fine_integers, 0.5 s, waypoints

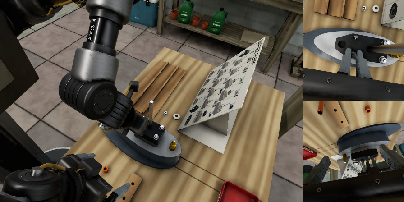R 469 -9 992, 17 56 -81, -96 29 0, 110. L 473 172 946, 9 43 -90, 98 -21 0, 12. Base. Camera 602 -128 1468, -18 61 -77, 94 34 5
46861,-907,99196,-15399,20831,5032,10993,47268,17218,94618,-21902,-17604,-5060,1209,0,0,0

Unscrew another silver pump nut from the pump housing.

46871,-889,99208,-15399,20831,5033,10993,47378,17259,94605,-21512,-17987,-4961,2708,3,0,-5
